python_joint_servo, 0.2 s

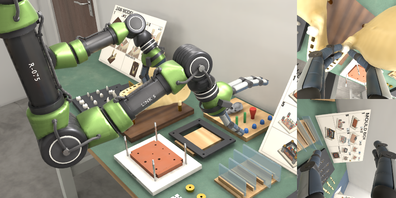R joints 12 -2 115 -3 -91 -5, 587 -335 261, 86 -18 -48, 49 -1 87, 126, tips 0 -75 146, 12 74 147, -12 74 147. L joints -6 15 84 32 -79 121, 588 115 150, 0 4 -100, 43 -90 -4, 14, tips 0 12 144, 12 -18 146, -12 -19 146. Torso joints 827. Base. Camera -93 -938 809, 45 74 -49, 82 -57 -10
right.servo_j([0.212, -0.034, 2.004, -0.055, -1.595, -0.080])
right.gripper.move(0.126)
right.move_thumb(0.000, -0.075, 0.146)
right.move_index(0.012, 0.074, 0.147)
right.move_middle(-0.012, 0.074, 0.147)
left.servo_j([-0.106, 0.264, 1.473, 0.557, -1.370, 2.105])
left.gripper.move(0.014)
left.move_thumb(0.000, 0.012, 0.144)
left.move_index(0.012, -0.018, 0.146)
left.move_middle(-0.012, -0.019, 0.146)
torso.move(0.827)
base.move(0.000, 0.000, 0.000)

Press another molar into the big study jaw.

right.servo_j([0.212, -0.036, 2.006, -0.055, -1.595, -0.080])
left.servo_j([-0.105, 0.262, 1.480, 0.557, -1.373, 2.108])
left.gripper.move(0.015)
left.move_middle(-0.012, -0.020, 0.147)
